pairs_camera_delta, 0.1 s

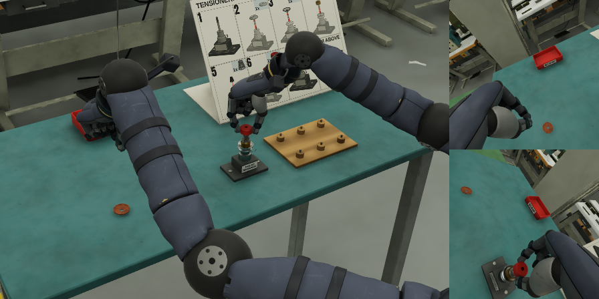R 44 -47 1350, -2 82 58, -92 -24 31, 10, tips 10 28 125, 20 62 126, 6 45 70, -10 41 63, -21 41 56. L -192 -13 1168, 10 73 67, 67 45 -59, 0, tips 14 -42 125, 17 -52 126, 7 -45 65, -10 -43 57, -22 -42 52. Base. Camera 852, 3 -82 -58

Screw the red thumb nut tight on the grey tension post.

R: position x=+1 y=+0 z=+0 grip=-10 thumb thumb_x=+10 thumb_y=+13 thumb_z=-4 index index_x=-3 index_y=-12 index_z=-4 middle middle_x=+0 middle_y=+0 middle_z=-1 ring ring_x=+0 ring_y=+0 ring_z=+0 little little_x=+1 little_y=+0 little_z=-1 | L: position x=+0 y=+0 z=+0 grip=+1 thumb thumb_x=+1 thumb_y=-9 thumb_z=-3 index index_x=+1 index_y=+9 index_z=-3 middle middle_x=+0 middle_y=+0 middle_z=+0 ring ring_x=+0 ring_y=+1 ring_z=+0 little little_x=+0 little_y=+0 little_z=+0
